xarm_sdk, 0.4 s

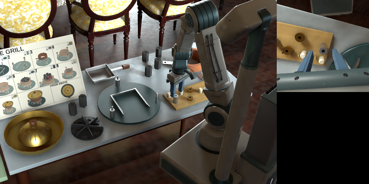R 368 -113 76, 0 0 -100, 0 100 0, 46. Base. Camera -508 1067 1259, 53 -56 -63, -71 -71 3
arm.set_servo_cartesian([367.9, -112.8, 75.8, 179.9, 0.0, -179.9])
arm.set_gripper_position(359)
base.move(0.0, 0.0, 0.0)

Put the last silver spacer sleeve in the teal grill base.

arm.set_servo_cartesian([367.9, -112.6, 64.8, 179.9, 0.0, -179.9])
